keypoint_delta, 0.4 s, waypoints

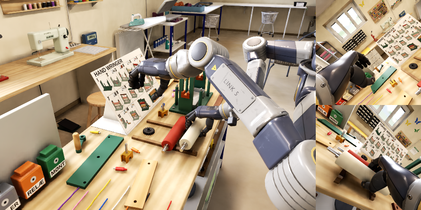R 145 537 805, -34 93 15, -85 -37 38, 39, tips 17 20 124, 20 74 125, 4 73 125, -12 73 122, -28 72 109. L -30 288 642, -33 90 27, 70 43 -57, 42, tips 15 -18 124, 21 -75 125, 4 -75 125, -13 -76 122, -27 -78 109. Base. Camera 600, 0 47 88, 100 0 0

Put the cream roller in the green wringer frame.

R500456499487494506513505495t502542484i500478493m501488496r500496499l500499500 L500500499504502499497498504t500500500m500500500r500500500l500500500 B500500500
